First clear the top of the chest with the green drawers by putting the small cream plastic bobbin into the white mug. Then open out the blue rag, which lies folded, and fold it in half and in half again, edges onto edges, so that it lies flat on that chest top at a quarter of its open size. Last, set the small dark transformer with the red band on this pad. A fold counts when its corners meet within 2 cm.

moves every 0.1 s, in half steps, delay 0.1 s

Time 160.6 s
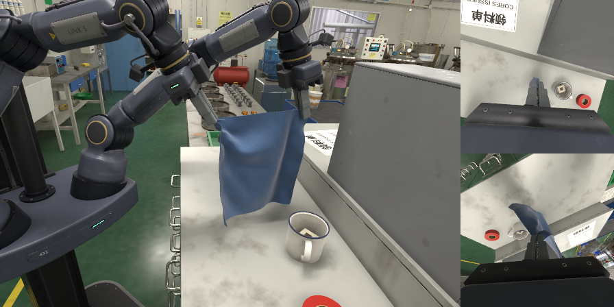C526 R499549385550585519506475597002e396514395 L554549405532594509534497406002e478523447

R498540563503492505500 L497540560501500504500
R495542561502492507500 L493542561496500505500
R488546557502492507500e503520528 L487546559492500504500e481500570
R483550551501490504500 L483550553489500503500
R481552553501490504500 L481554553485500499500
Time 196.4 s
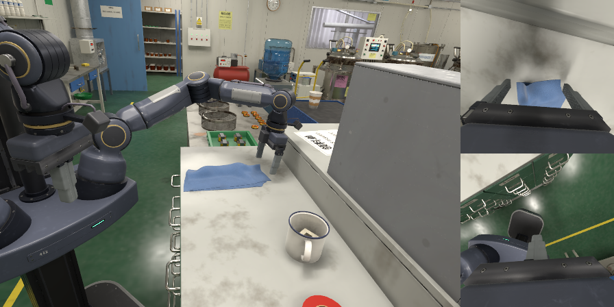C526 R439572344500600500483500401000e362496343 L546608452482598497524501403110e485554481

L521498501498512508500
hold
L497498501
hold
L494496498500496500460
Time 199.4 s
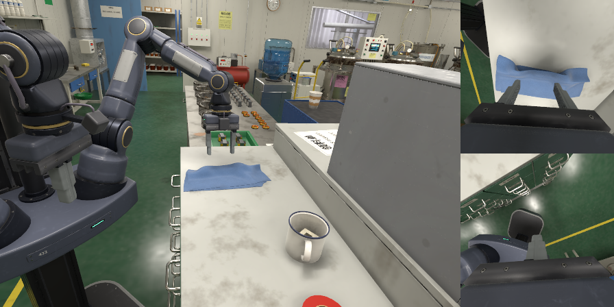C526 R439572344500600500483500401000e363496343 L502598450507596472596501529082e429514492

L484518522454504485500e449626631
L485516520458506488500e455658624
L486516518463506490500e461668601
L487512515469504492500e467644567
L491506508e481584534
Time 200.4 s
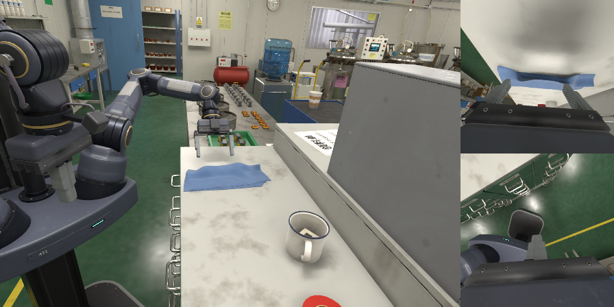C526 R440573345501600500484500401000e363496344 L499602456514577438598499521110e418555521

R541520574500484494540 L531458489525542487460
R549522588500482494540 L538456487530550485500
R554522598501480492539e552504547 L541460484531554483460
R556520605502480492500e554506554 L543472485529554482471
R556518607502482492500 L542484487528552484500
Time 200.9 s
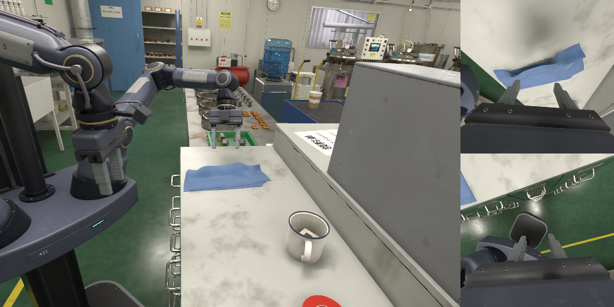C526 R453578369506600501500501400055e376497354 L509593453502590456596486475070e439547514

R556514607501482492500 L540492488528548484500
R557514609501482490500 L540494486528550484500
R554514606502482492500 L542498488526548483500
R554516604502482492500 L542500488526548483500
R556518607501482492500 L542502488528548484500
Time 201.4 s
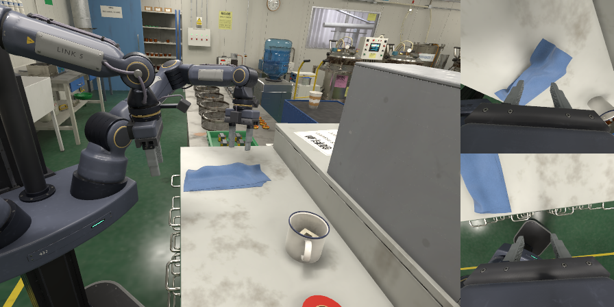C526 R468583397512599503516501401055e390502368 L521592450500598479572486433055e456543505

R552524603501484492500 L542502487526544485500e552502464
R549530594501486492500 L544504487523540487500
R548536591502486494500 L544506487521538488500
R542536583502488494500 L538506487518534489500
R531530565502490494500 L528504490516528490500
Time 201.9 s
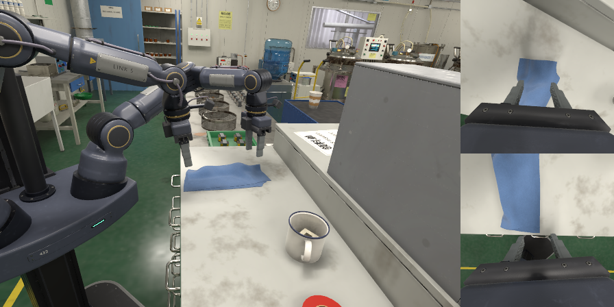C526 R481591422516599505529500404055e404514383 L533594447507600499542496409055e468544496

R521522545502492494500 L519502494511520493500
R510510522 L508500496506510496500
hold
hold
hold
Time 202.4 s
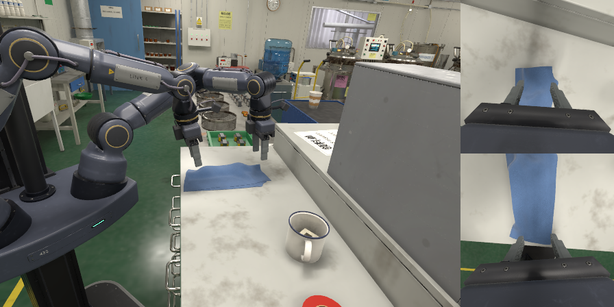C526 R485595429518598506533500406055e407518386 L536595446510599504533500406055e470544494

R501520498500506500500 L498520499500494500500
R501542498500512500500 L498542499500490500500e506524508
R501554498500514500500 L496552499498488499500e507528511
R499550497500514500500 L496552499498488499500e505526510
R498544499 L496544501e504520508
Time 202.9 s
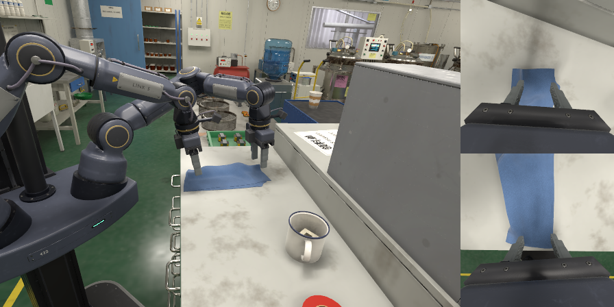C526 R485604428518598505524500403055e409520389 L536605446510599504540500409055e471548495

R498538499 L496538499e504520506
R498534499 L496532499e505518504
R496530499 L498528499e505516504
R496518499 L497516501e503510503
hold
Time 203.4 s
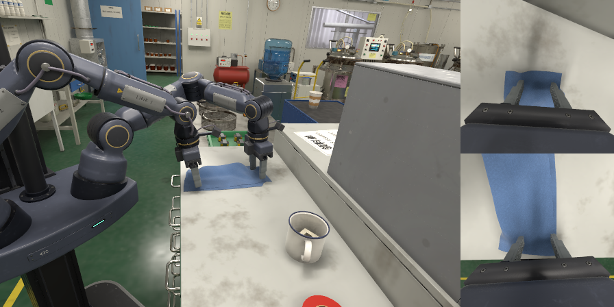C526 R485613428519598504523500403055e411523391 L536613446510599504541500409055e472552496

L496500499
hold
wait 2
R498500499
R498502499 L498500499
R498504499 L498502499
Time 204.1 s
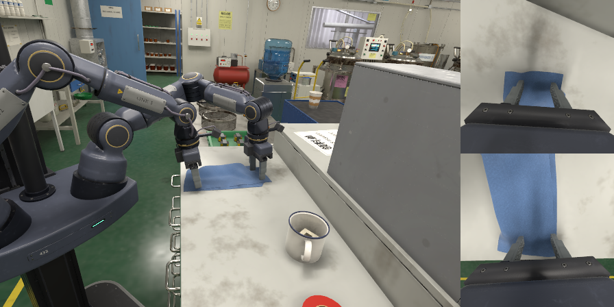C526 R485613428519598504523500403055e412523391 L536614446510599504541499409055e472552496

R498504499 L498504499
hold
R498502499
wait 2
R498502499500502500490 L498502499500500500490
R498502499500502500490 L498502499501500498490
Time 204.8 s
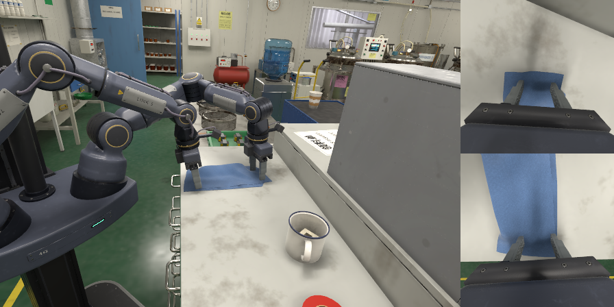C526 R486614428519598504523500403055e412524391 L536614446510599504541499409055e472552496

R499502497500500500490 L498504499501500498490
hold
R498504499500500500490 L496502501502498501490
R497504501500500500490 L496502501502498501490
R496502499500500500490 L498502499500500500490
